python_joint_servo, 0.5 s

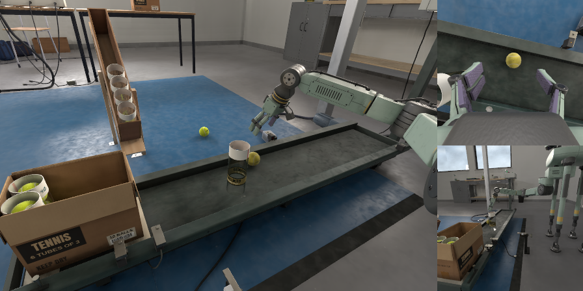R joints 62 81 -81 89 76 -77 13, 854 -153 217, 38 9 -92, 21 -98 0, 100. Torso joints 133. Camera 203 413 625, 75 -42 -51, -47 -88 3
arm.servo_j([1.076, 1.417, -1.409, 1.548, 1.324, -1.341, 0.235])
arm.gripper.move(0.100)
torso.move(0.133)

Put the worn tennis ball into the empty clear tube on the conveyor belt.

arm.servo_j([1.041, 1.276, -1.512, 1.417, 1.208, -1.184, 0.165])
torso.move(0.134)
